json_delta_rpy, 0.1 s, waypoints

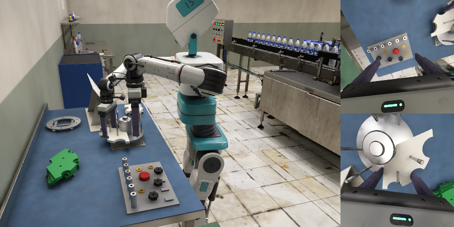R 517 49 76, 0 0 -100, 33 94 0, 97. L 360 388 255, 0 0 -100, 0 -100 0, 128. Base. Camera 324 1375 699, -9 -92 -37, -100 10 1

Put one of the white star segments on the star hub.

{"right": {"position": {"x": -0.2, "y": 0.7, "z": -8.7}, "rotation": {"roll": -0.1, "pitch": 0.0, "yaw": -0.2}, "grip": 0.68}, "left": {"position": {"x": 0.1, "y": -0.4, "z": 0.2}, "rotation": {"roll": 0.2, "pitch": -0.1, "yaw": 0.0}}, "base": {"forward": -0.2, "left": 0.0, "turn_left": 0.0}}
